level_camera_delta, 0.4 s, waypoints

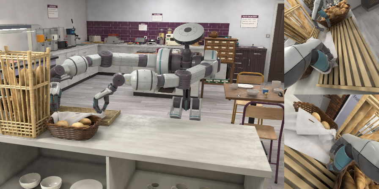R -577 593 1809, 0 100 -1, -4 -1 -100, 46, tips 21 25 153, 30 92 155, 6 91 155. L -268 615 1800, 0 100 -1, 99 0 14, 0, tips 22 -53 151, 30 -71 154, 6 -67 152. Camera 1599, 0 27 96, 100 -1 0

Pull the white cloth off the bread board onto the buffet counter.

R530493517500500499509t500495500i500504500m500505500 L545494524500500500501t501494498i499509497m500500501
